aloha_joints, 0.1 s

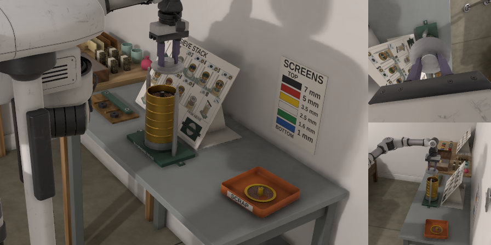R joints -73 103 84 81 78 98 82, 733 299 321, 0 -1 -100, -100 2 0, 39. Torso joints 683. Base. Camera -233 -1020 959, 55 70 -46, 80 -60 5
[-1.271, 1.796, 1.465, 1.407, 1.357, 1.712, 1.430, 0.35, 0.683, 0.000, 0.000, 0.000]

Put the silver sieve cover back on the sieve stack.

[-1.256, 1.765, 1.499, 1.326, 1.398, 1.687, 1.506, 0.26, 0.683, 0.000, 0.000, 0.000]
